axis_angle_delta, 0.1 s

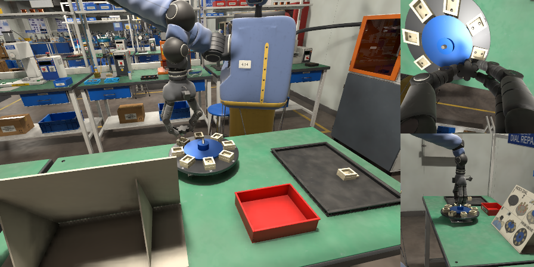R 709 -230 146, 0 0 -100, 57 -82 -1, 35, tips 0 -29 176, 15 29 178, -15 29 178. Camera 1352 16 473, -86 -24 -46, -25 97 -4

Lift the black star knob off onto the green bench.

position: 0.2 -3.7 -0.2; rotation: -0.04 -0.03 -1.00 9.2; gripper: 2.1; thumb: 0.0 2.6 -1.0; index: 0.0 -2.1 -0.7; middle: 0.0 -2.0 -0.6
